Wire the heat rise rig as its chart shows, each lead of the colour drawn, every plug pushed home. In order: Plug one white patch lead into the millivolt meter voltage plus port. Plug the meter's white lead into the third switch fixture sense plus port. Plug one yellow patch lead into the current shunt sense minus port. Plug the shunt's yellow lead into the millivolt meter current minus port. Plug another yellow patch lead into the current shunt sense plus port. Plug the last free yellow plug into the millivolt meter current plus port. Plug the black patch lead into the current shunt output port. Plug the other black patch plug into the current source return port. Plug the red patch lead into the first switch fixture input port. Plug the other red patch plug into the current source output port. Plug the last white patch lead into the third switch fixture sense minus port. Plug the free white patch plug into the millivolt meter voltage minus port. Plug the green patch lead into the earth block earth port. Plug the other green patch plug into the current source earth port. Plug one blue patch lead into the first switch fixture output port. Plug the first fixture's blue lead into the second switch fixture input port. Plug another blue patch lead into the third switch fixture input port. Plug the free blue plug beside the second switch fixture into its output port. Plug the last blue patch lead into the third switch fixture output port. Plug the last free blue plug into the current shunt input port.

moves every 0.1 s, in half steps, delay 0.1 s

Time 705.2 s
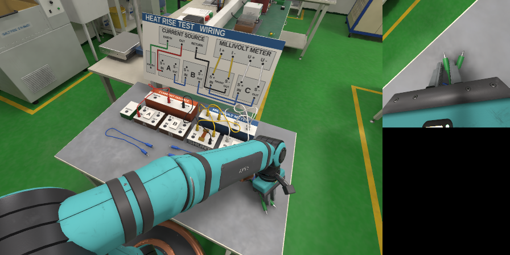C550 R567668306524591466419500442012

hold
R493492500
R483480503
R466460505500504500500
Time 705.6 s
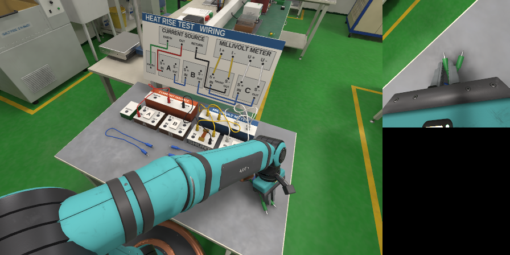C550 R567668306524591466419500442012

R447440511500512500500
R435428514500520500500
R432426515502524501500
R443440510502522501500
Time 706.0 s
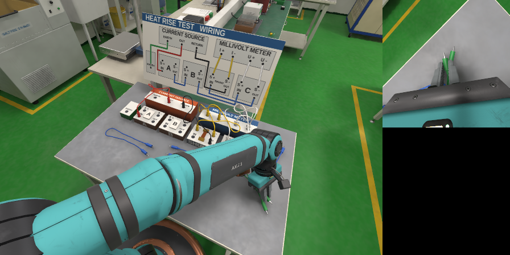C550 R559659308522591464415500447012

R465460504
R482480501
hold
R497498498
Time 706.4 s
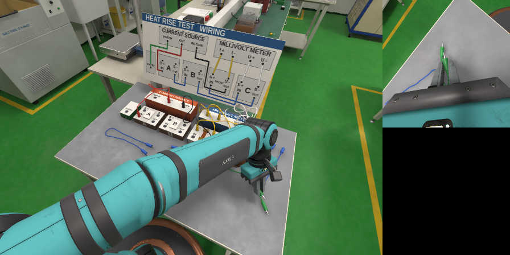C550 R553653309519591463411500454012

hold
hold
R498498499
R486484502502506501500
R459454509503518502500
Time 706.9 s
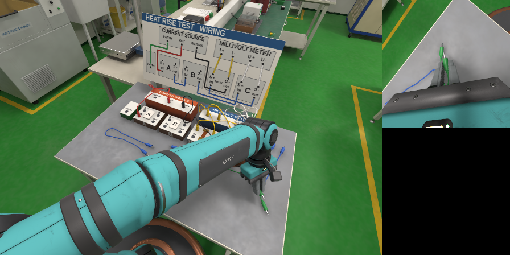C550 R553653309519591463411500455012

R429422515506530502500
R407392519510538503500
R397376522512542504500
R394364519516544505500
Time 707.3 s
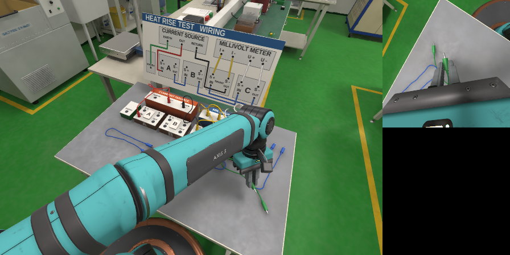C550 R541638312511593465404501471012

R398358517520544507500
R405354515524542505500
R415352515526540504500
R425348517529538501500
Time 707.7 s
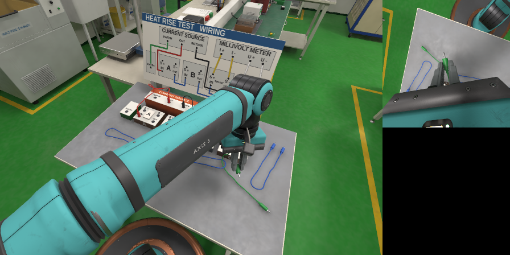C550 R525616315502597475400501495012

R433342518532536501500
R438338517536534499500
R447336515538534498500
R455334514541532495500
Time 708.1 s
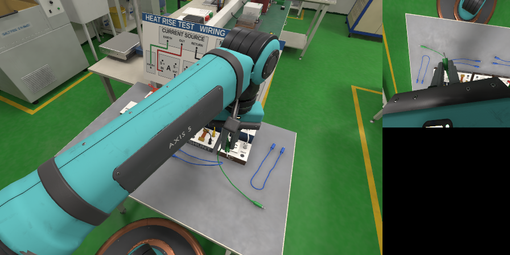C550 R515591319500600493401501514012

R465332511543528492500
R471330509545526489500
R478338503545522489500
R483356500543516489500
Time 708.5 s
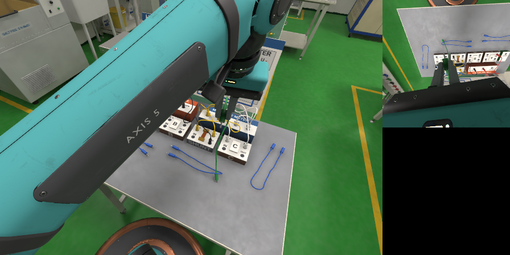C550 R510564321505598516404500529012

R490386497535512489500
R494420498526506492500
R498450499516504495500
R500472500
